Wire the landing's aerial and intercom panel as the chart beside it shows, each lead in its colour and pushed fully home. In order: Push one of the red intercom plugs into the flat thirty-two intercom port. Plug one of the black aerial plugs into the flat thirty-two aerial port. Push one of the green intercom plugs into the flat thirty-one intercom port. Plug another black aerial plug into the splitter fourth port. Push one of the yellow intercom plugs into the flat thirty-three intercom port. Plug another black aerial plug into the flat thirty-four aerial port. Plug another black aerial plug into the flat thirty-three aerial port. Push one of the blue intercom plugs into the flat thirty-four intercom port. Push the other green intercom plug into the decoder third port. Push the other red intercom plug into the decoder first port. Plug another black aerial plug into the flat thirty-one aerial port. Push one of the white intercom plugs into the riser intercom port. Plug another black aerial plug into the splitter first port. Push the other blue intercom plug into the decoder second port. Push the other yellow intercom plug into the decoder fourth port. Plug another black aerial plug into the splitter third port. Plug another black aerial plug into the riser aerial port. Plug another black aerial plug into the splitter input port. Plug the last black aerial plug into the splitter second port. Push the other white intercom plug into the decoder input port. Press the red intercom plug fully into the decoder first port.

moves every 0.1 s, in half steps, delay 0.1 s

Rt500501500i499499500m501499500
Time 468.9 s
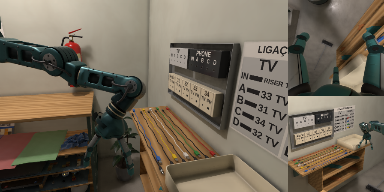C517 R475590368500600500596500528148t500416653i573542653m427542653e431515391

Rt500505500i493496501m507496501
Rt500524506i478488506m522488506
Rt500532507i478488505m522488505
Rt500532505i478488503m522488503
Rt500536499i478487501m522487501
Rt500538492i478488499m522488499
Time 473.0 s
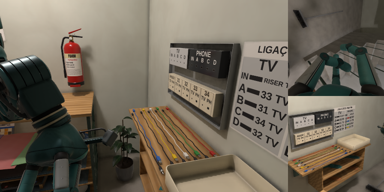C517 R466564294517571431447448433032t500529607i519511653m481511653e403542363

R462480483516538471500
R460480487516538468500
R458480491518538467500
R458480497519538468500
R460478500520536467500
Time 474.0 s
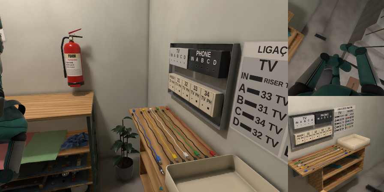C517 R445553293524582449404514478032t500529607i519511653m481511653e387553359

R466468525528526461500
R467466530528522461500
R468462534530518460500
R469458538530516460500
R471456544530514460500
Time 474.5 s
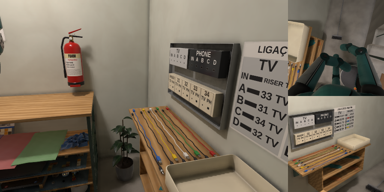C517 R437544301545582463414550506032t500529607i519511653m481511653e378558359

R473458548528512461500
R480464543524508469500
R484472535518504477500
R490484520510502487500
hold
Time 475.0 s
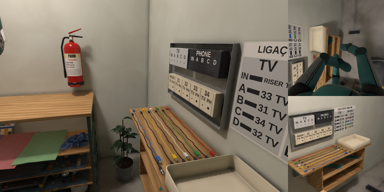C517 R432534312565572475432569524032t500529607i519511653m481511653e371562361

hold
R502500499
hold
hold
R500504500
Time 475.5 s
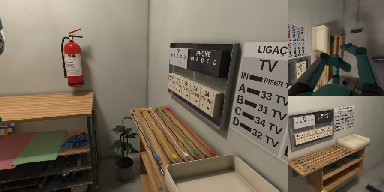C517 R432534312565572475432569525032t500529607i519511653m481511653e371562360

R500518500e498518501
R500534500e498534501
R500548500e497546502
R500552500e496548505
R500546500e497546502
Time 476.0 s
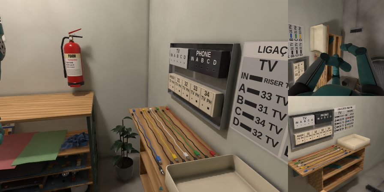C517 R432543312565572476432569525032t500529607i519511653m481511653e371571362

R500538500e500540497
R500526500e503532490
hold
hold
hold
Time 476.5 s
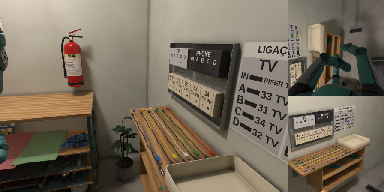C517 R432549312565572475432569525032t500529607i519511653m481511653e372577360

hold
hold
B502500502
B510500512
B524501529
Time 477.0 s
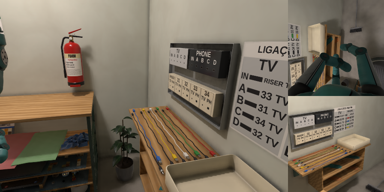C517 R434549313565572476432569524032t500529607i519511653m481511653e373577361

R508502504500498500500 B538502547
R514504509 B549503559
B555503565
R505500506 B556503565
B551503560
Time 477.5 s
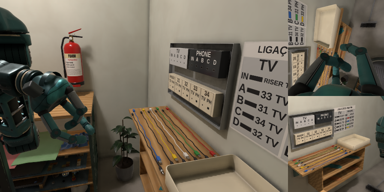C517 R477549347569572491428569509032t500529607i519511653m481511653e406577381

B542502551
R493496498 B529501535
B515500517
R491498492 B509500508
R490498490 B516500512
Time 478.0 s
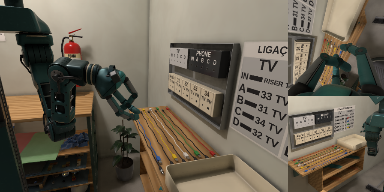C517 R495549369569572499428569501032t500529607i519511653m481511653e422577394

B531501523
B544502534
R518504517 B554502541
B560503544
B563503546
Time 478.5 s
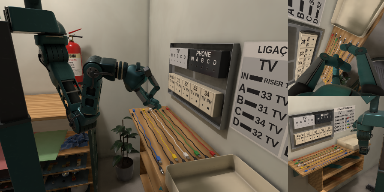C517 R521549400569572508428569492032t500529607i519511653m481511653e444577415

B560503544
B554502540
B545502533
B533501525
B519501514
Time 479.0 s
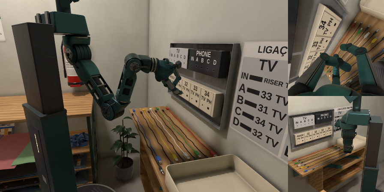C517 R543549438567572517430569482032t500529607i519511653m481511653e465577443

R493498490
hold
hold
hold
hold
